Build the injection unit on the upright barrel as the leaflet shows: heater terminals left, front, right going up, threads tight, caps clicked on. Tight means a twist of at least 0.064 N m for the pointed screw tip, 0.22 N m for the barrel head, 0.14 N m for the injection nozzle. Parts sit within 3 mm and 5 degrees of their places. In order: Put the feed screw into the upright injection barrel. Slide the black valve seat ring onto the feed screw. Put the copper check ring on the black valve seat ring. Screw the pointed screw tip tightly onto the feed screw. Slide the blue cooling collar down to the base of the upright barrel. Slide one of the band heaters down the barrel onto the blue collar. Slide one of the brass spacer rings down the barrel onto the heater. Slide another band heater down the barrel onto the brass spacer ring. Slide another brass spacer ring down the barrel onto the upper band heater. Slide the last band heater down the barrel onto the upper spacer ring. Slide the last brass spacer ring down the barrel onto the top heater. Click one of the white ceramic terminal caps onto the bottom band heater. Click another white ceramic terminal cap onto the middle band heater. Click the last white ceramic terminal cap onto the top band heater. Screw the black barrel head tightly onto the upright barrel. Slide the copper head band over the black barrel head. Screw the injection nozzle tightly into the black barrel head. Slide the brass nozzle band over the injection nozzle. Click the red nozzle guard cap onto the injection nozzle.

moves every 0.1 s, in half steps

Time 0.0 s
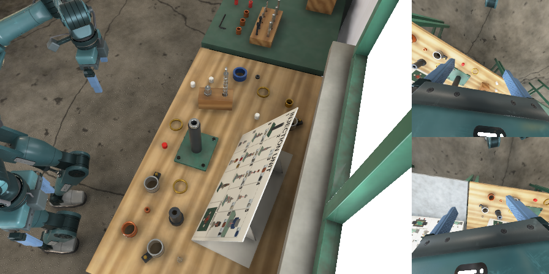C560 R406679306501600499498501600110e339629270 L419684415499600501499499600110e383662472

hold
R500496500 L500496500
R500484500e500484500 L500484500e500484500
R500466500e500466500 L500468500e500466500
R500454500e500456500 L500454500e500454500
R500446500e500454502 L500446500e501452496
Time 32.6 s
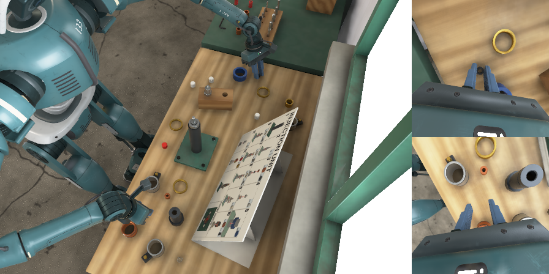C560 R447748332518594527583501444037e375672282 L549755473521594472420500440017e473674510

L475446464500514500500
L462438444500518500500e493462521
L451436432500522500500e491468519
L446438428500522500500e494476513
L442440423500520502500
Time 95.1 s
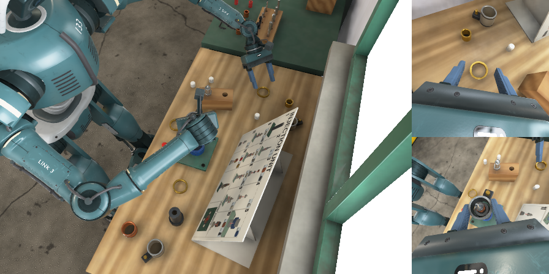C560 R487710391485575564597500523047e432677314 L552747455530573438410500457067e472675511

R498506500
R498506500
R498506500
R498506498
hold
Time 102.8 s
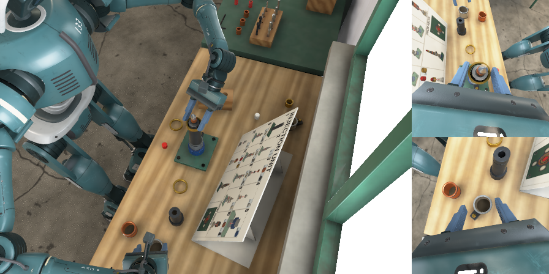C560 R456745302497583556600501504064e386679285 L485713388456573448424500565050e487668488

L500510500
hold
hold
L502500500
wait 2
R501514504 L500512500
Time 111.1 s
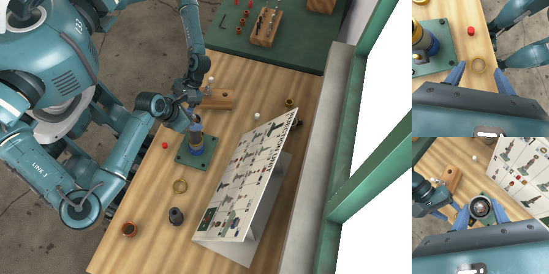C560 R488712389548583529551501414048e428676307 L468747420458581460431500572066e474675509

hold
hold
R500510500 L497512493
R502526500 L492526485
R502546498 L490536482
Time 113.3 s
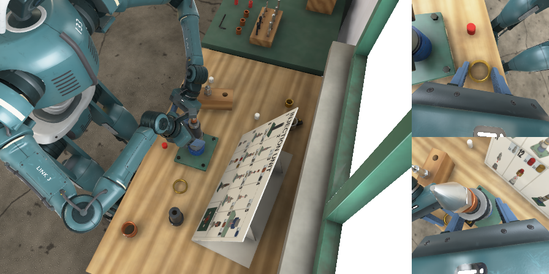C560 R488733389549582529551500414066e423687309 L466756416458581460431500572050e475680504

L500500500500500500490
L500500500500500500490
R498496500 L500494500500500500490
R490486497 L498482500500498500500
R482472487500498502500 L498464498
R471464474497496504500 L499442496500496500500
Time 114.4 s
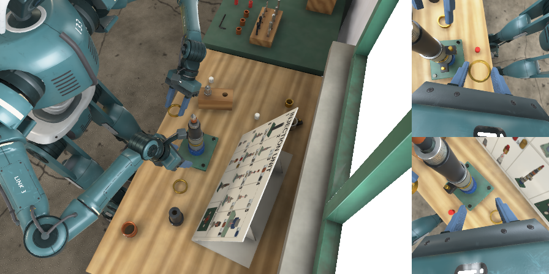C560 R476734367537588530562500422066e409680294 L468725412464582455423500563050e475669509

R473560419493486509500 L523400467500486502500
R478558430493488507500 L526402461500484500500
R486546454495490505500 L527406455500480500500
R494534473497492504500 L531410450500476500500
R498522486498496502500 L540418443500472500500
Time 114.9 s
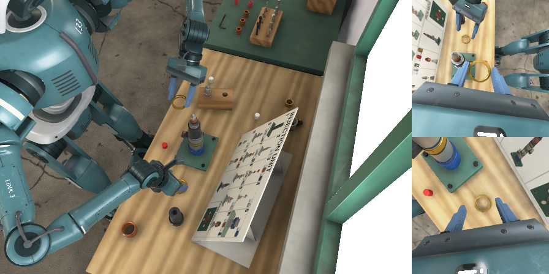C560 R472746353529591530570501428066e401679289 L476700400472582450412500548050e481661503

R499514494 L545438438500470500500
L547472438498466500500e523480453
R500502502500500502500 L540508449498468500500e517492464
Re504500501 L527544469498478500500e509510481
L512562490500488500500
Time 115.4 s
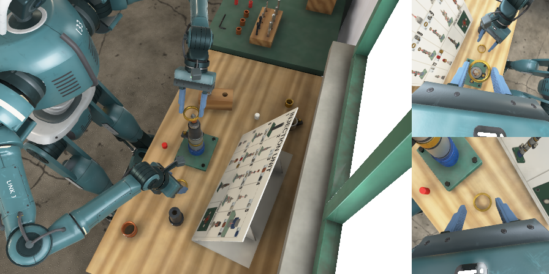C560 R472748353528591529570501428066e401680289 L485699388484582445404499526050e486658493

L506552501
L502540502
L502524502
L500512502
L500504502
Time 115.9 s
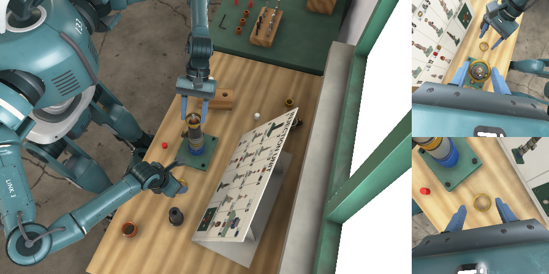C560 R472748353529591529570501428066e401679290 L486708388486582444403500524050e486661493

hold
hold
L500502500
L500504500
L500506502
L500510502
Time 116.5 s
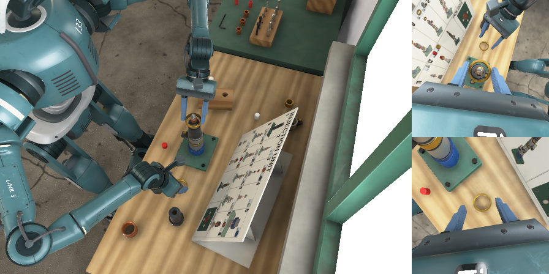C560 R472748353529591529570501428066e401679290 L486709388486582444403500524050e486662493

L500512500
L500512500
L500512500
L502512500
L502512502
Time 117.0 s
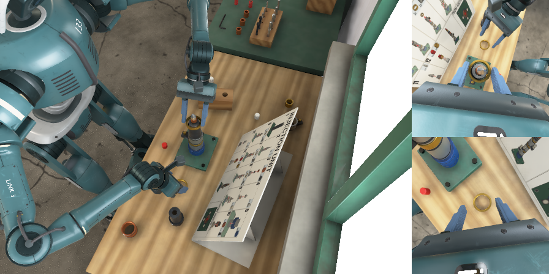C560 R472748353529591529570501428066e401679290 L486712388486582444403500524050e486663493

L500512502
L500510502
L500508500
L500508500
L500508500
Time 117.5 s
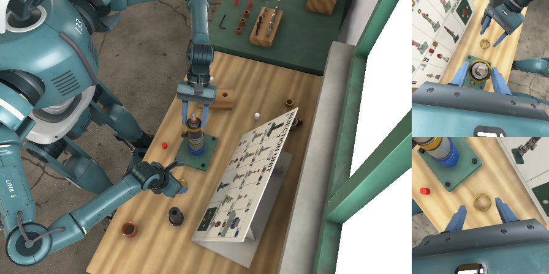C560 R472748353529591529570501428066e401679290 L486715388486582444403500524050e485665493

hold
hold
hold
L500510500
L500522500
L500538500
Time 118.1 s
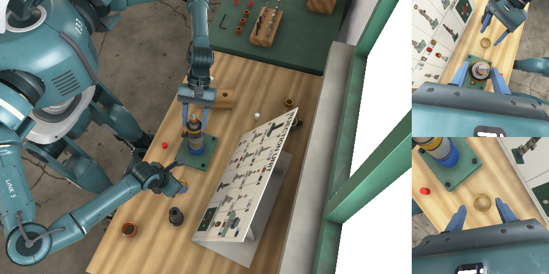C560 R472748353529591529570501428066e401679290 L486718388486582444403500524050e485666493

L500544498
L500540498
L500532498
L500520500
L500510500
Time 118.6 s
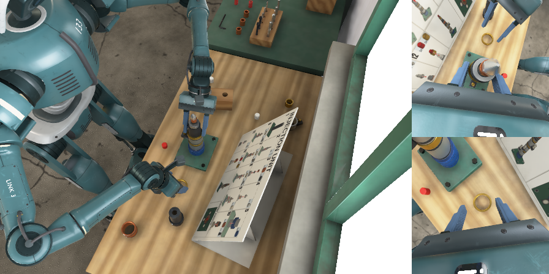C560 R472748353529591529570501428066e401679290 L486727388486582444403499524050e485670492

hold
hold
L500500500500500500514
hold
hold
hold
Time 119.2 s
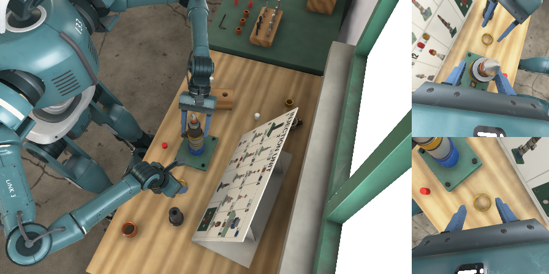C560 R472748353529591529570501428066e401679290 L486727388486582444403500524064e485670492

L500498502
L501488508
L504472517
L508452527500498500500
L515434536500494500500
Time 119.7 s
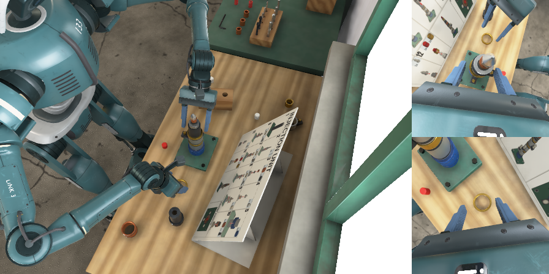C560 R472748353529591529570501428066e401679290 L487721392486582444403500524064e484668496

L528424542500486500500e483460546
L544424549500476500500e482454544
R500500500 L564440548500468500500e480466540
L579464544500462500500
L594490536500460500500
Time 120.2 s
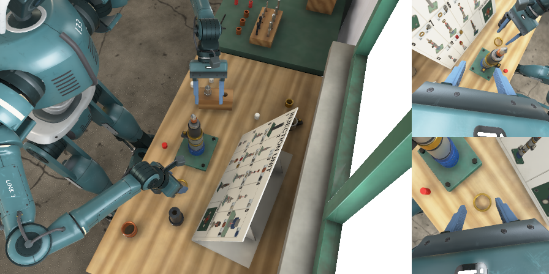C560 R472747353529591529570501428066e401679289 L500705403500582442400500500064e479659507

L599514530500462500500
L601526527500462500500
L600534524500460500500
L596544520500460500500
L595550516500460498500
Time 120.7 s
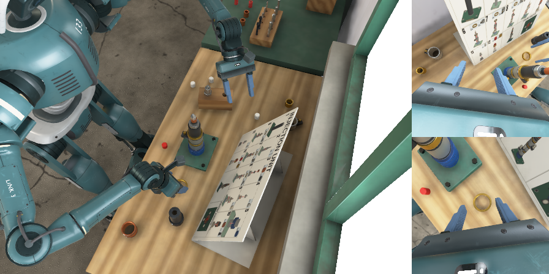C560 R472748353529591529570501428066e401679290 L526712410520582446406499465064e480661505

L597556516500460498500
L600560518500460500500e520518460
L598566518500460500500e521520454
L595570514500460498500e520526448
L589572511502462498500e521532436
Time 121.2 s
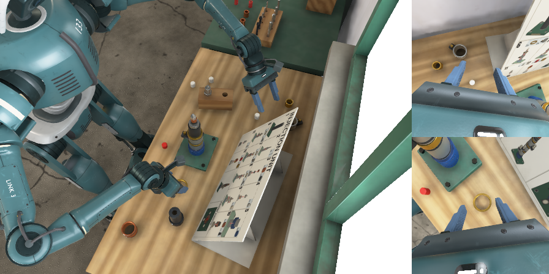C560 R472748353529591529570501428066e401679290 L549726414536582455422499437064e485667494

L587570510502462498500e518530432
L576562507500464498500
L564552503500466498500
L545538498500474498500
L523524497500482498500
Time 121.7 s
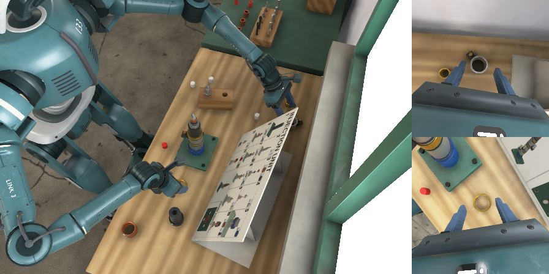C560 R472748353529591529570501428066e401679290 L570742416548582469447500415064e488674477

L510514497500490500500
L504508499500494500500
hold
hold
hold
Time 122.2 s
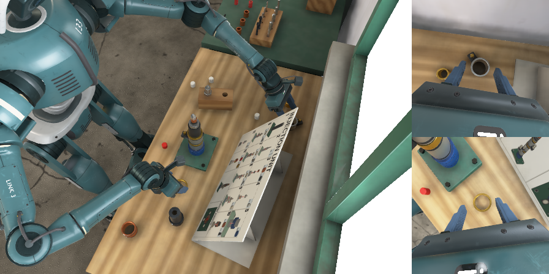C560 R472748353529591529570501428066e401679290 L572745415551582473453500412064e488675474

L503512496
L507528491
L507538491
L507538493
L507526495
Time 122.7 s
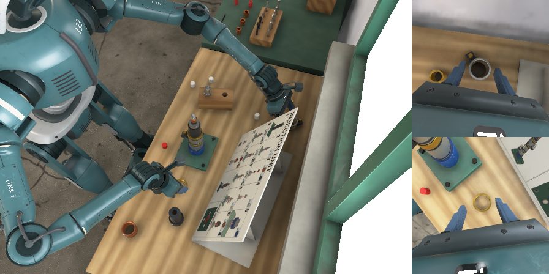C560 R472748353529591529570501428066e401679289 L573750414551582473453500412064e488679468

L503514496
L502506498
hold
L500500500
hold
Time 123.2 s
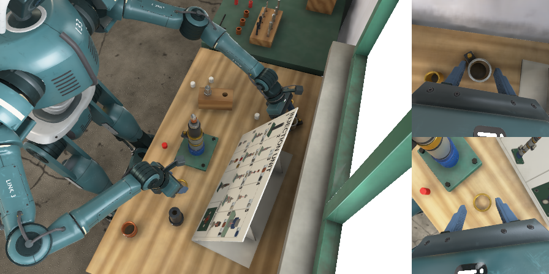C560 R472748353529591529570501428066e401679290 L574753413551582473453500412064e487681466

L500498500500500500460
L500500500500500500460
L500500500500500500460
L500500500500500500460
L500500500500500500490
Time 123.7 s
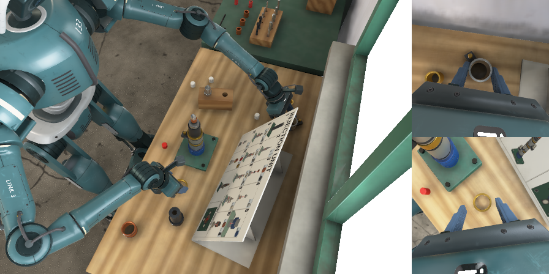C560 R472748353529591529570501428066e401679290 L574753413551582473453500412048e487681466

L500500500500500500490
R500502500 L500498500500500500490
R504514503 L500488498
R505528505 L500472498500504500500
R505536505 L496444497500510500500
R505536507 L490422499500518500500
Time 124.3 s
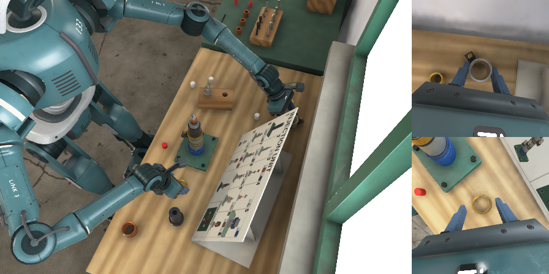C560 R473753354528591529570501428066e402681291 L573748413550582471450500413048e488678469

R505528505 L479402495500526500500
R502518502 L465396489500532500500
L456396484498536500500
L450406483500538500500
L448416480500538500500
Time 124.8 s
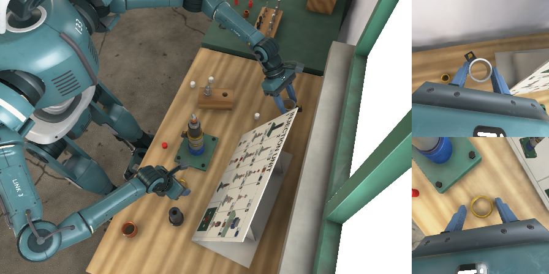C560 R473757355529591529570501428066e403684292 L565724411541582460430500429048e488666484

L447426478500538500500
L447434478500538502500
L443438478500540502500
L443442478498540500500
L441448477498540500500
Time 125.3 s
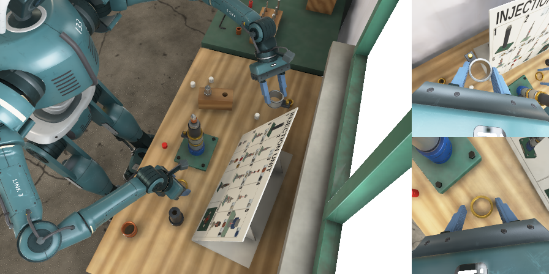C560 R473757355529591529570501428066e403684292 L549705405523582447408500460048e487661490

L440454481500538500500
L438456481500538500500
L438460481500538500500
L438466481500538502500
L438472479500538502500
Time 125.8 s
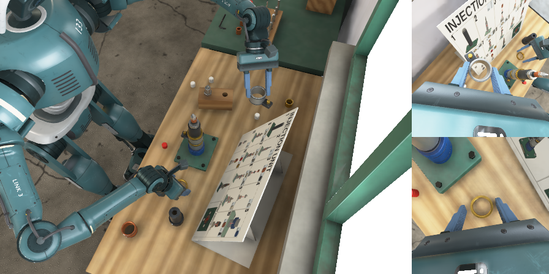C560 R473757355529591529570501428066e403684292 L535695401506582443400500490048e487658491

L438476479500538500500e503486494
L436480481500538500500e503492492
L436484485500538500500e503496492
L437490485500538500500
L439492485500538500500
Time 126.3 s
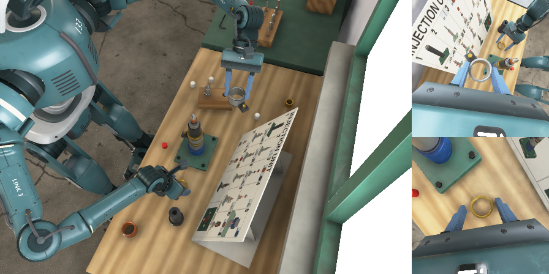C560 R473757355529591529570501428066e403684292 L517690396484582445404500529048e488657489

L439494485500538500500
L439498487500538502500
L439502487500538502500
L441504490500538500500
L441504488500538500500
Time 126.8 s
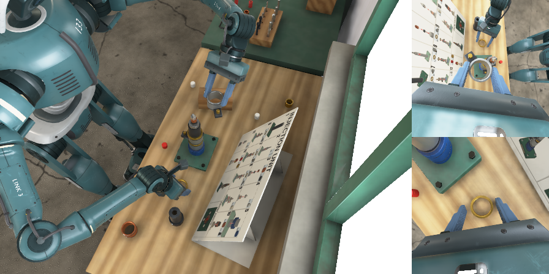C560 R473757355529591529570501428066e403683292 L502689393467582453418500557048e489658485

L447506488500536500500
L451510489500538500500
L455512490500538502500
L461516490500538502500
L467522491500536500500
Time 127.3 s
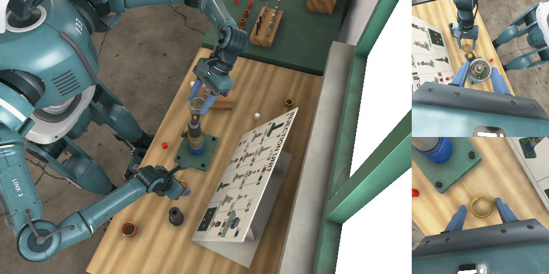C560 R473757354529591529570501428066e403683292 L489692390453582467443500582048e491660477

L479534495500526500500
L490546499500516500500
L495550503500508500500
L499544504
L500528502
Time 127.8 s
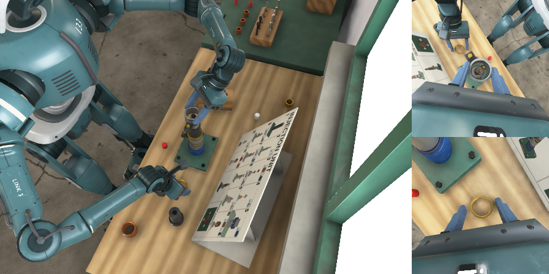C560 R473757355529591529570501428066e403683292 L485703389447582476458499591048e491666473

L500516500
hold
L500502502
hold
hold
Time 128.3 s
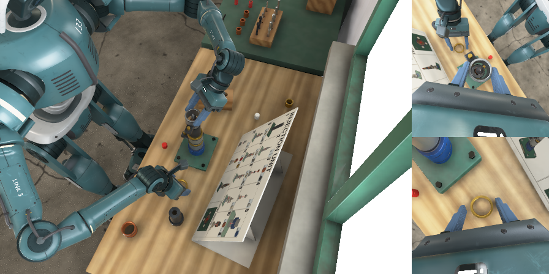C560 R473757355529591529570501428066e403683292 L485706390448582476458500591048e490667474

hold
L502500500
L504504501
L502508498
L500510498
L502510500
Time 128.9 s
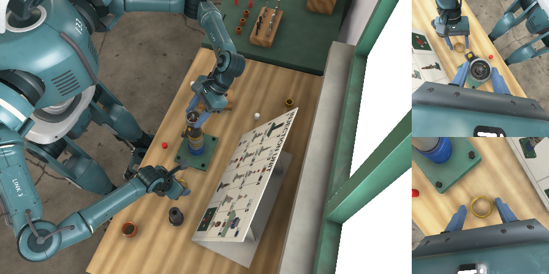C560 R473757354529591529570501428066e403683292 L486708389448582476458499591048e490667473

L502510502e499500506
L502510500e500500502
L502510500
L500510500
L500508500
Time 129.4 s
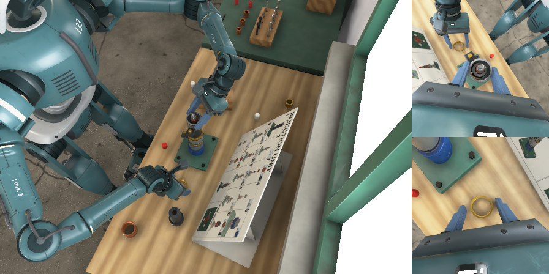C560 R473757354529591529570501428066e403684292 L486710390448582476458500591048e490668474

L500506498
L500508498
L500508498
L500504500
hold
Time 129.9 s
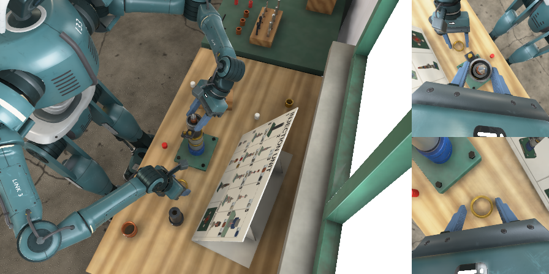C560 R473757355529591529570501428066e403684292 L486712389448582476458500591048e490669473

L500500500
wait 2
L500508498
L500520498
L502532500
L502536502
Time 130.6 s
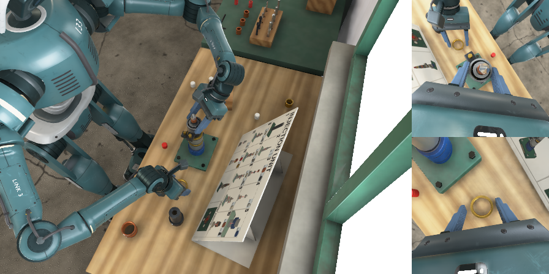C560 R473757355529591529570501428066e403684292 L486717389447582476458500591048e490671473

L502532500
L502524500
L502512500
L502506500
hold
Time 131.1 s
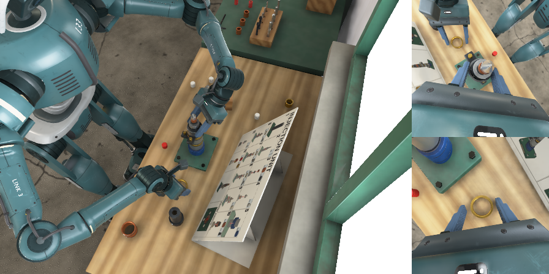C560 R473757355529591529570501428066e403684292 L486722389448582476458500591048e489673473

hold
R502500500500500500460 L502500500500500500515
R502500500500500500460 L502500500500500500510
R500500500500500500460
R500500500500500500460
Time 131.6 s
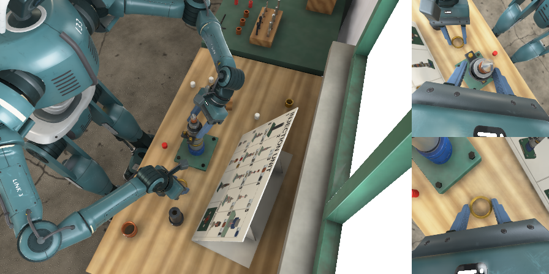C560 R474757355529591529570501428050e403684292 L486722389448582476458500591058e489673473

R500498500500500500490
R500486498500500500490 L504490503
R500468498500500500490 L511476508
R501446504500498498500 L522456517
R505430511500496500500 L528444530
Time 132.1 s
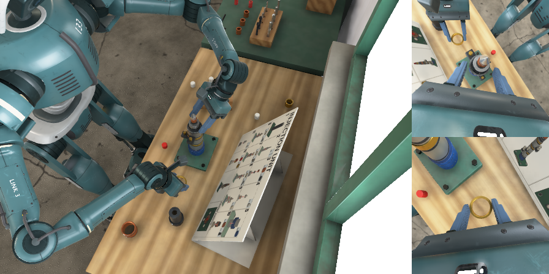C560 R474748355529591529570500429050e403681291 L489715392448582476458500591058e489671474

R508414517500496500500 L520446555500502498500
R509402523500494500500e521456495 L510456582500504498500
R508396527500494500500 L504470602500504498500
R510396532500492502500 L503486607e473482589
R511396536500492502500 L503502609502504500500
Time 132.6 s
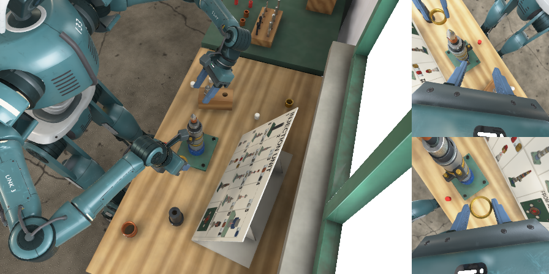C560 R476722362527591531574501433050e408671290 L492707416449583477460501592058e486665492

R512396540500492500500 L503512607502504498500
R516404545500490500500 L497524603502504498500
R521412551500488500500 L492534602
R523424562500488500500 L488544597502504500500
R526434570500488500500 L489550591
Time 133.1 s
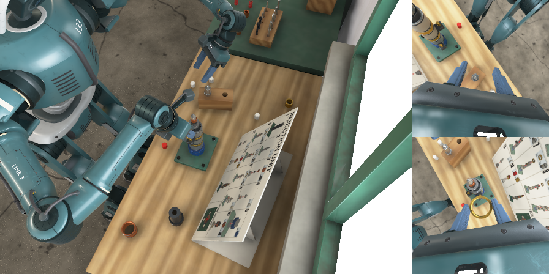C560 R481699376524591533581501441050e421660297 L490715443449583480463500593058e474665512

R531462579500484500500e563476557 L490560585500504498500
R533496579502482500500e558490561 L490570581
R525534554502486498500 L487578575502502498500
R513558524500492498500 L484582566502502498500
R503556505 L485576548
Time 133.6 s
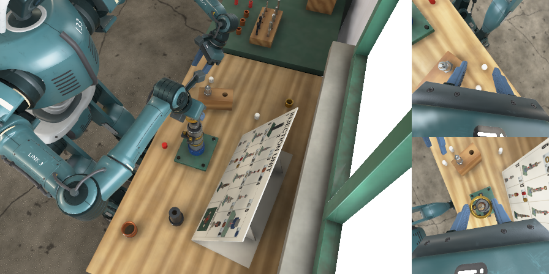C560 R487703389520591536587501450050e433660309 L487735462450584481465500594058e464665522

R502544500 L483572534
R502528500 L486558516500502500500
R500518500 L487544506
L492528501
L496516501
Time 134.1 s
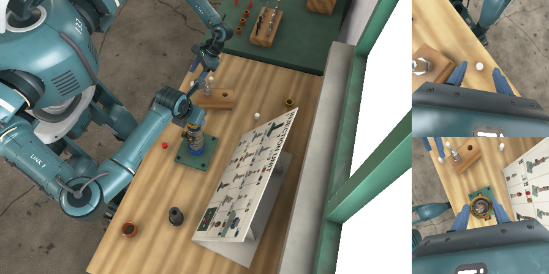C560 R488709390520591536587500450050e433664309 L484747466449584482466500594058e462668523

L498506500
hold
L500500500
hold
L500500500500500498482
R500502500
R500504500
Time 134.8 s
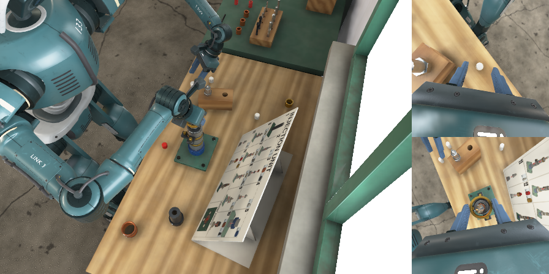C560 R488709390520591536587500450050e433664309 L484747466450585482466500594049e462668523

R500508498
R500510498
R500512498
R500512500
R498512500
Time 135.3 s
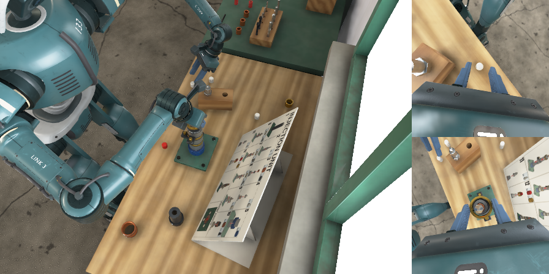C560 R488711389520591536587500450050e432665309 L484747466450585482466500594040e462668523

R498510500
R500508500
R500508500
R500508500
R500508500
